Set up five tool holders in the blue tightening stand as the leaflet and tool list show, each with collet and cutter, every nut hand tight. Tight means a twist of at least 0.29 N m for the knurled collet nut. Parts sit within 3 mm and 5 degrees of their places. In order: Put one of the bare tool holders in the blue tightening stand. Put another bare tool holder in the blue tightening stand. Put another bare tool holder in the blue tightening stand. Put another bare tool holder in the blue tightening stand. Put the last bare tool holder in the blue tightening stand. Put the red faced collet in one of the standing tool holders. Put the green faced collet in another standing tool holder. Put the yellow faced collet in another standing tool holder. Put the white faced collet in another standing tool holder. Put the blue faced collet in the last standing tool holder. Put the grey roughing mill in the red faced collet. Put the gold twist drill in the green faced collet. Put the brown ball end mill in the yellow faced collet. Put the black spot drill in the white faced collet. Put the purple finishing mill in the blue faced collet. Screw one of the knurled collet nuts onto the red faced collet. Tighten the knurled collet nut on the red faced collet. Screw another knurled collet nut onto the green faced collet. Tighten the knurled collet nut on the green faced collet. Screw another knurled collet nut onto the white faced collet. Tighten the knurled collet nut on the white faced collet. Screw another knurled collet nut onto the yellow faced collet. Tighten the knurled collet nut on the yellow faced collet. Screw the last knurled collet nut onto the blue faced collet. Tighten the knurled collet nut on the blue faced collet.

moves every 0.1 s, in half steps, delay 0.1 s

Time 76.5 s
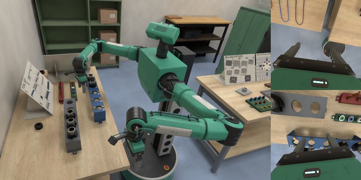C534 R416694528500600501444500583074e432641619 L508666372500600499467501594110e600625379

R481496397500486500500
R481496397500486500500
R481496397498484502500
R481496399498484502500
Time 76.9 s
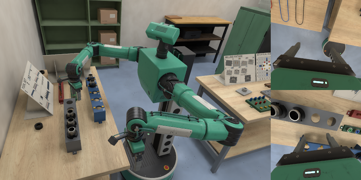C534 R412694505501600501435500576074e428641596 L508666372500600499467501594110e600625379

R483506407498486502500
R486516419498488502500
R490528451498490502500
R495530482
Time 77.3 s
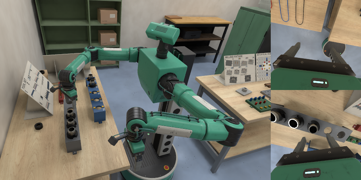C534 R409695484500600501427500568074e430641575 L508666372500600499467501594110e600625379

R498524502498498500500
R500514504
R500508504
hold
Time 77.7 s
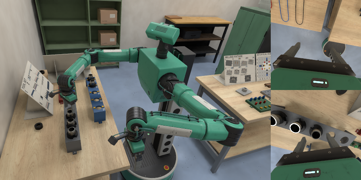C534 R408700482500600500425500566074e430644572 L508666372500600499467501594110e600625379

R502500502
hold
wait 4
R502498504
hold
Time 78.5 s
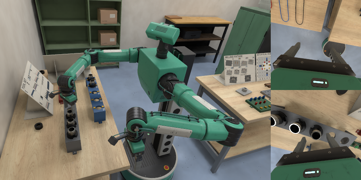C534 R408701481500600500425500566074e430645572 L508666372500600499467501594110e600625379

R500498504
R500498504
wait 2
R500506502
R498518502502500502500
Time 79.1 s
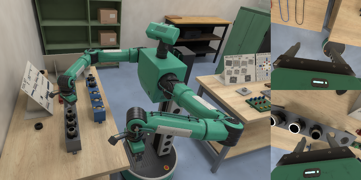C534 R408701482500600500425500566074e430645573 L508666372500600499467501594110e600625379

R498538502
R500552502500500500500
R502550502
R502538502
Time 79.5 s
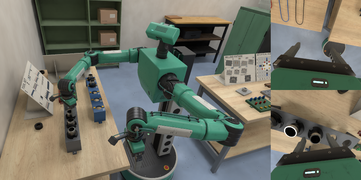C534 R407709482500600501425499566074e430648572 L508666372500600499467501594110e600625379

R502526502
R502516502
hold
hold
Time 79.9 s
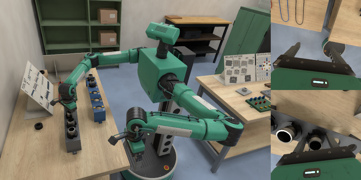C534 R407716482500600501425499566074e431652571 L508666372500600499467501594110e600625379

R502498502500500500460
R502498502500500500460
R502498504500500500460
R500498504500500500490
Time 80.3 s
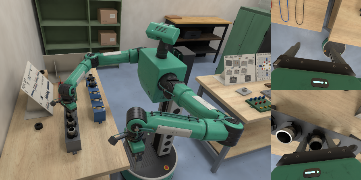C534 R407716481500600501425499566062e431652571 L508666372500600499467501594110e600625379

R502498504500500500490
R502498504500500500490
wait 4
R500482504500504500500
R500462504500508500500
R500424502498516502500
R502394502498522502500
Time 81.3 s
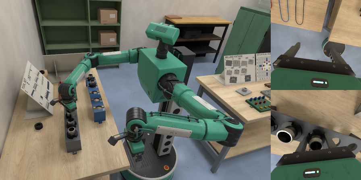C534 R407714482500600501427500569062e431651572 L507666372500600499467501594110e600625379

R504374504500526502500
R507380512500526500500
R516410543500526500500
R526444577500526500500
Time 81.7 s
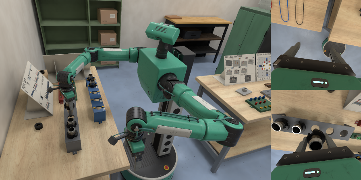C534 R408691482500600501441499580062e430640573 L508666372500600499467501594110e600625379

R533468600500528500500
R537480606498528500500
R539488606500526500500
R539490606500526500500e509496603
